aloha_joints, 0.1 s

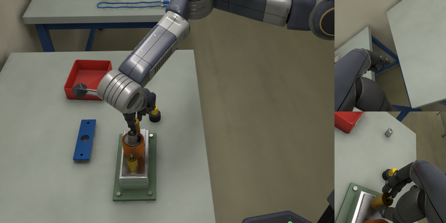R joints 23 88 -106 67 78 -108 153, 523 -247 119, 0 0 -100, -35 -94 0, 19, tips 14 28 125, 24 62 126, 6 61 126, -10 40 66, -21 39 60. L joints 69 61 -48 123 59 -107 25, 413 302 276, 0 0 -100, -100 0 0, 96, tips 15 12 123, 21 -106 124, 4 -106 125, -13 -107 122, -28 -104 102. Torso joints 614. Base. Camera 540 359 760, -12 -69 -71, -98 18 -1
[1.212, 1.061, -0.842, 2.148, 1.026, -1.864, 0.444, 1.00, 0.015, 0.012, 0.123, 0.021, -0.106, 0.124, 0.004, -0.106, 0.125, -0.013, -0.107, 0.122, -0.028, -0.104, 0.102, 0.406, 1.538, -1.855, 1.162, 1.368, -1.879, 2.677, 0.20, 0.014, 0.028, 0.125, 0.024, 0.062, 0.126, 0.006, 0.061, 0.126, -0.010, 0.040, 0.066, -0.021, 0.039, 0.060, 0.614, 0.000, 0.000, 0.000]

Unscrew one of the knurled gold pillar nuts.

[1.212, 1.061, -0.842, 2.148, 1.026, -1.864, 0.444, 1.00, 0.015, 0.012, 0.123, 0.021, -0.106, 0.124, 0.004, -0.106, 0.125, -0.013, -0.107, 0.122, -0.028, -0.104, 0.102, 0.405, 1.538, -1.854, 1.161, 1.369, -1.880, 2.673, 0.01, 0.018, 0.058, 0.114, 0.021, 0.048, 0.121, 0.005, 0.049, 0.120, -0.010, 0.040, 0.063, -0.021, 0.039, 0.058, 0.614, 0.000, 0.000, 0.000]
